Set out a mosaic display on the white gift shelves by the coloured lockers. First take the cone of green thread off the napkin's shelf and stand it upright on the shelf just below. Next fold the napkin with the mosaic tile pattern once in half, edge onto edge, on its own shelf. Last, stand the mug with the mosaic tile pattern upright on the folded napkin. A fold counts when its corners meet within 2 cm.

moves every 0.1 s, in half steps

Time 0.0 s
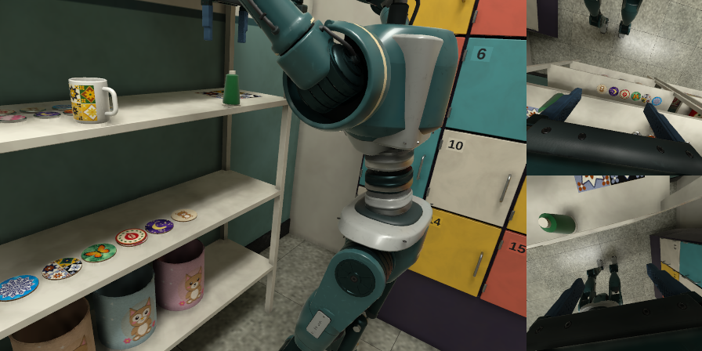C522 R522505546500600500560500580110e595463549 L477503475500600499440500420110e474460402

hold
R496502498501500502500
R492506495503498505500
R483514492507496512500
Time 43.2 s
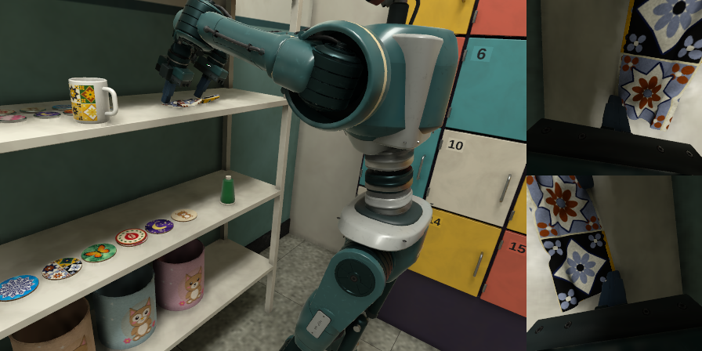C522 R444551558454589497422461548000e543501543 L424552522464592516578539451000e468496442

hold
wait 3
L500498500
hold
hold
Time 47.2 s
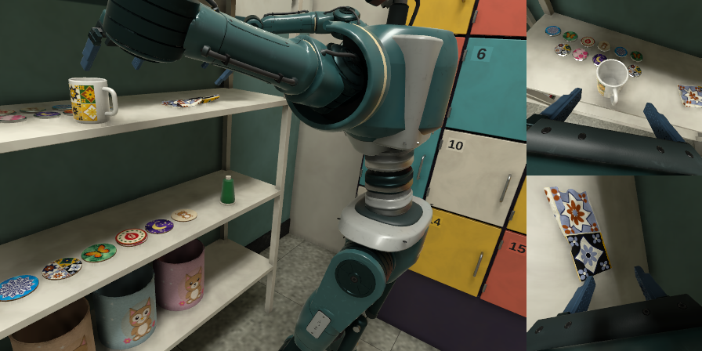C522 R456532557436576510434438543070e566483553 L419521443442572538555500584110e471497352

R502498499 L498502501
R516498499501500502500 L489510505500502500500
R536496501505502504500 L475522509500504500500
R564492505508504509500 L457538515500506500500
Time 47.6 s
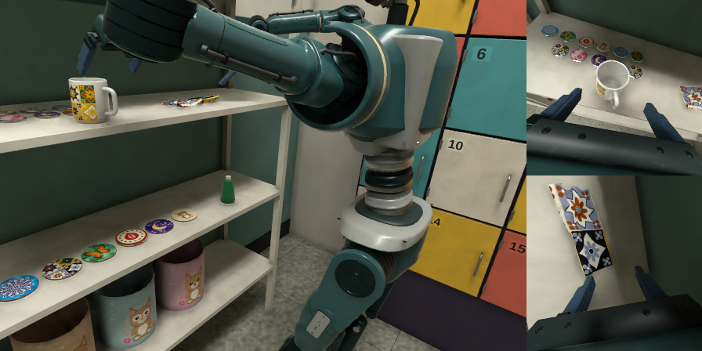C522 R461532557434574513436436542070e570481554 L415524444443572539556500583110e470497352

R586488505509506511500 L443550522500508500500e485496521
R603488507510506513500e608494527 L443556526500508500500e482492528
R609486505513506513500e616520531 L449554527
R605486505513508513500e612536529 L458548526501502502500
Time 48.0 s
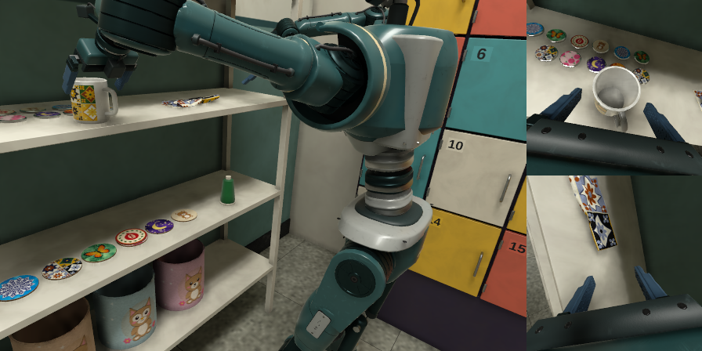C522 R483529558428566522445426539070e592480560 L403535449445572541560500580110e467496358

R598486505512506511500 L465542524
R573490504508504509500 L472534520
R549496503505504504500 L479526515
R525500503 L486516508
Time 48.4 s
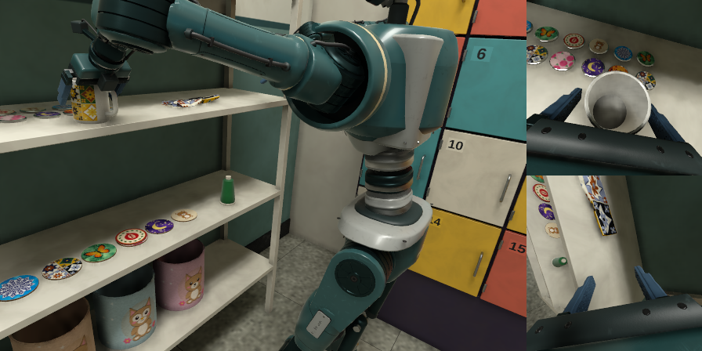C522 R497527558425560528451421537070e610486562 L398542453444572542560500580110e463496364

hold
R500500500500500500500
L500500500500500500460
R500500500 L500500500500500500460
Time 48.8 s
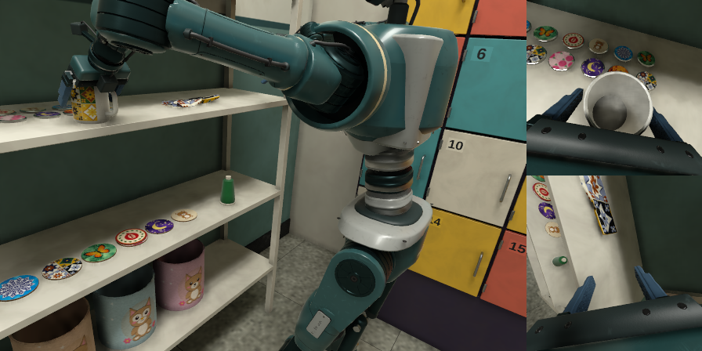C522 R497527559425560528451421537070e611487562 L398542453444572542560500580101e463496364

L500500500500500500460
L500500500500500500460
L500500500500500500460
L500500500500500500460
